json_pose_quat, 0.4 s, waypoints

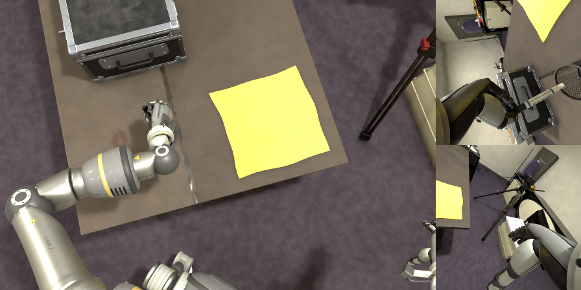R 631 -305 335, 0 0 -100, 100 0 0, 81, tips 13 -10 103, 18 89 104, 3 89 105, -11 90 102, -24 88 86. L 608 436 240, 4 83 -56, -100 5 0, 6, tips 12 -27 104, 19 -44 106, 5 -46 105, -9 -36 47, -18 -35 43. Camera 451 115 1181, 17 11 -98, 50 -87 -1
{"right": {"position": [0.631, -0.305, 0.335], "rotation": [0.000, -0.707, -0.707, 0.000], "gripper": 0.081, "thumb": [0.013, -0.010, 0.103], "index": [0.018, 0.089, 0.104], "middle": [0.003, 0.089, 0.105], "ring": [-0.011, 0.090, 0.102], "little": [-0.024, 0.088, 0.086]}, "left": {"position": [0.608, 0.436, 0.240], "rotation": [0.339, -0.609, 0.640, 0.324], "gripper": 0.006, "thumb": [0.012, -0.027, 0.104], "index": [0.019, -0.044, 0.106], "middle": [0.005, -0.046, 0.105], "ring": [-0.009, -0.036, 0.047], "little": [-0.018, -0.035, 0.043]}}

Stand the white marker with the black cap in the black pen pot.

{"left": {"position": [0.608, 0.432, 0.180], "rotation": [0.341, -0.607, 0.640, 0.325], "gripper": 0.000, "thumb": [0.015, -0.043, 0.099], "index": [0.017, -0.035, 0.102], "middle": [0.005, -0.040, 0.102], "little": [-0.018, -0.035, 0.042]}}
